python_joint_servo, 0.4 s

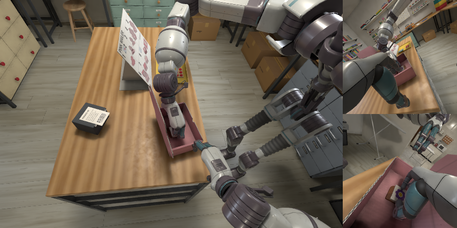R joints 112 48 -111 110 -73 38 135, 594 -71 840, 0 2 -100, -3 100 2, 23, tips 24 28 134, 25 87 135, 9 56 79. L joints 62 59 -41 119 104 -62 -47, 556 147 949, 1 -26 -97, -4 96 -26, 95, tips 21 0 153, 30 -116 155, 6 -116 154. Torso joints 456. Base. Camera 774 295 1574, -21 -52 -83, -96 29 6
right.servo_j([1.951, 0.840, -1.929, 1.921, -1.276, 0.656, 2.358])
right.gripper.move(0.023)
right.move_thumb(0.024, 0.028, 0.134)
right.move_index(0.025, 0.087, 0.135)
right.move_middle(0.009, 0.056, 0.079)
left.servo_j([1.078, 1.033, -0.716, 2.081, 1.814, -1.087, -0.812])
left.gripper.move(0.095)
left.move_thumb(0.021, 0.000, 0.153)
left.move_index(0.030, -0.116, 0.155)
left.move_middle(0.006, -0.116, 0.154)
torso.move(0.456)
base.move(0.000, 0.000, 0.000)

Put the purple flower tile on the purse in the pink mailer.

right.servo_j([1.942, 0.838, -1.931, 1.917, -1.280, 0.651, 2.353])
right.gripper.move(0.017)
right.move_thumb(0.024, 0.032, 0.133)
right.move_index(0.025, 0.083, 0.135)
right.move_middle(0.008, 0.054, 0.093)
left.servo_j([1.079, 1.031, -0.717, 2.079, 1.814, -1.088, -0.812])
left.move_thumb(0.021, -0.001, 0.153)
